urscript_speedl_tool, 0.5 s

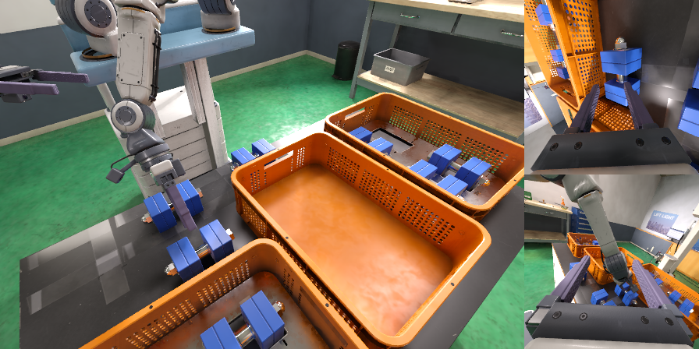R -392 195 481, 100 7 -5, -3 -18 -98, 80. L -173 439 318, 39 75 -53, -45 66 61, 46. Camera 551, -2 69 73, 100 3 0

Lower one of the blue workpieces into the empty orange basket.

speedl(in_tool([0.000, 0.000, 0.000, 0.00, 0.00, 0.00]), a=5) # right
rq_move(0) # right
speedl(in_tool([-0.001, 0.041, 0.103, 0.00, 0.01, 0.01]), a=5) # left
rq_move(108) # left
